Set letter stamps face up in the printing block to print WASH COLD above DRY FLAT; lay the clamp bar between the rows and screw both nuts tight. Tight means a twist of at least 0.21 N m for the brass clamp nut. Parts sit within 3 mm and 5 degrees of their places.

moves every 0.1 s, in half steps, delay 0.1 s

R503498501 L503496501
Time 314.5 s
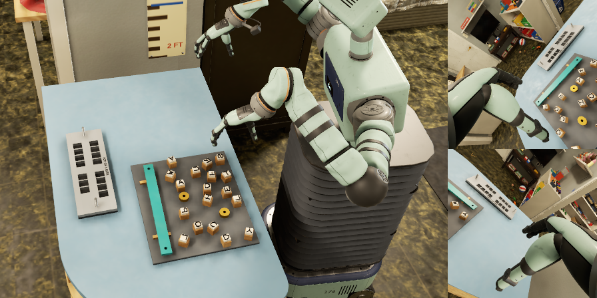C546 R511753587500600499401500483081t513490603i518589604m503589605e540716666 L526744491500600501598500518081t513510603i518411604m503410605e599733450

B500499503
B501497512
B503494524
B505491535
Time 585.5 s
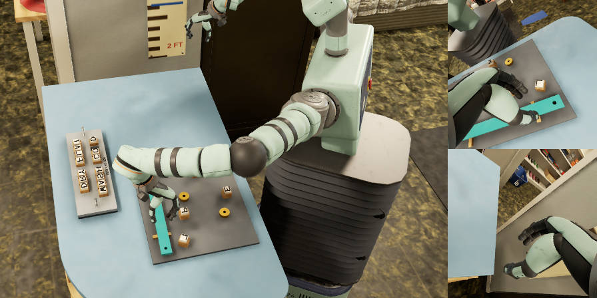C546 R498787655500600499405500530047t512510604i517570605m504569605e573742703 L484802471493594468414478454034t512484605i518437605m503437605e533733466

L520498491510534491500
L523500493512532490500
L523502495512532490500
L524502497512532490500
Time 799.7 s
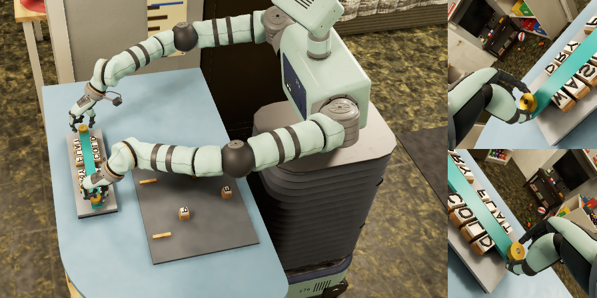C546 R413814563499600499413499451021t513515604i513563605m506536563e488766626 L435813493499600501597500524011t502477604i522444605m505463559e530753483

Lt497497500i503503500
Lt496501500i504500500
Lt496503500i503498500
Lt500505500i499496500
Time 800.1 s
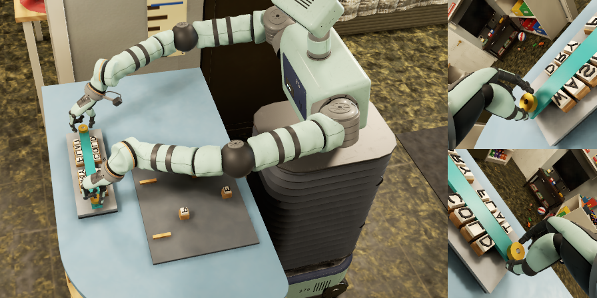C546 R413814563499600499413499451021t513515604i513563605m506536563e488766626 L435813493499600501597500524006t497474604i527447606m505463559e530753483

Lt507507500i492493500
Lt514508500i487492500
Lt515507500i486494500
Lt511501499i491500499
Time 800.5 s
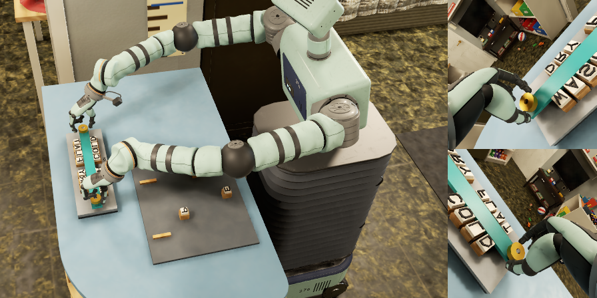C546 R413814563499600499413499451021t513515604i513563605m506536563e488766626 L435814493499600501597500524016t502480605i522441606m505463559e530753483

Lt505493499i496507499
Lt502488498i499512498
Lt499488498i501512498
Lt498489498i502511498
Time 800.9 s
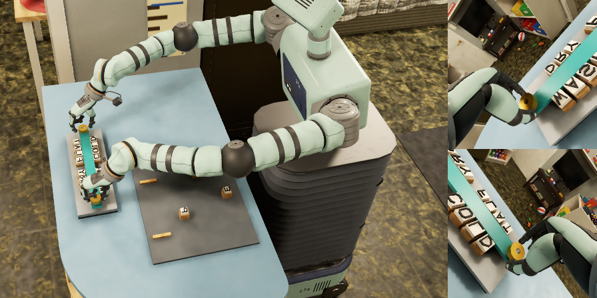C546 R413814563499600499413499451021t513515604i513563605m506536563e488766626 L435814493499600501597500524016t512480604i513442605m505463559e530753483

Lt498489498i503511498
Lt497489498i504511497
Lt496488498i504512497
Lt496487498i505512497
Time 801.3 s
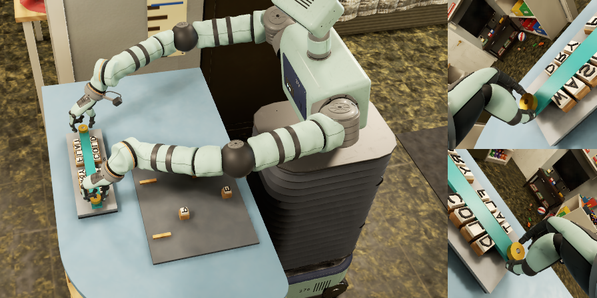C546 R413814563499600499413499451021t513515604i513563605m506536563e488766626 L435813493499600501597500524015t509480604i515442605m505463559e530753483

Lt497486498i504513497
Lt498485498i503513497
Lt500486499i501513497
Lt496496500i503504500
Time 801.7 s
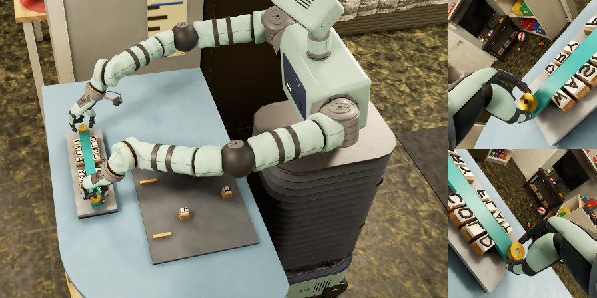C546 R413814563499600499413499451021t513515604i513563605m506536563e488766626 L435813493499600501597500524010t502476604i523446605m505463559e530753483

Lt496499500i504501500
Lt495501500i503498500
Lt498503500i501497500
Lt504506500i495494500
